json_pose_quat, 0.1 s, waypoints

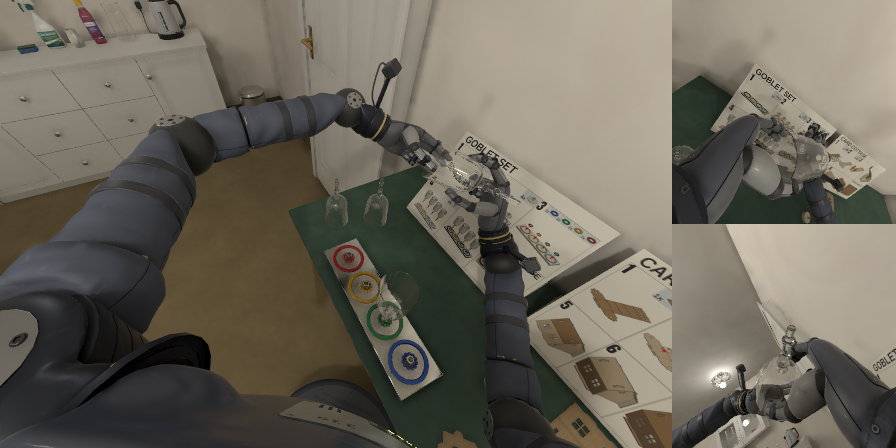R 588 -86 327, 5 92 38, 70 -31 64, 65, tips 15 7 124, 24 86 125, 6 87 125, -10 43 56, -22 42 51. L 606 -30 335, -45 -83 -33, -88 34 34, 69, tips 15 -7 125, 24 -90 126, 6 -91 125, -10 -40 59, -21 -41 54. Base. Head 20 51. Camera 121 26 670, 59 21 -78, 34 -94 0
{"right": {"position": [0.588, -0.086, 0.327], "rotation": [0.302, -0.231, -0.505, -0.775], "gripper": 0.065, "thumb": [0.015, 0.007, 0.124], "index": [0.024, 0.086, 0.125], "middle": [0.006, 0.087, 0.125], "ring": [-0.010, 0.043, 0.056], "little": [-0.022, 0.042, 0.051]}, "left": {"position": [0.606, -0.030, 0.335], "rotation": [0.545, 0.539, -0.610, 0.201], "gripper": 0.069, "thumb": [0.015, -0.007, 0.125], "index": [0.024, -0.090, 0.126], "middle": [0.006, -0.091, 0.125], "ring": [-0.010, -0.040, 0.059], "little": [-0.021, -0.041, 0.054]}, "base": [0.000, 0.000, 0.000], "head": [0.350, 0.897]}

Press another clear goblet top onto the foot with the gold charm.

{"right": {"position": [0.585, -0.125, 0.310], "gripper": 0.084, "thumb": [0.015, -0.005, 0.124], "index": [0.024, 0.098, 0.125], "middle": [0.006, 0.099, 0.125], "ring": [-0.010, 0.041, 0.060], "little": [-0.021, 0.040, 0.053]}, "left": {"position": [0.615, -0.011, 0.335], "rotation": [0.545, 0.539, -0.609, 0.201], "gripper": 0.054, "thumb": [0.017, -0.038, 0.120], "index": [0.022, -0.077, 0.126], "middle": [0.006, -0.071, 0.122], "ring": [-0.010, -0.042, 0.056], "little": [-0.022, -0.042, 0.051]}, "head": [0.347, 0.897]}
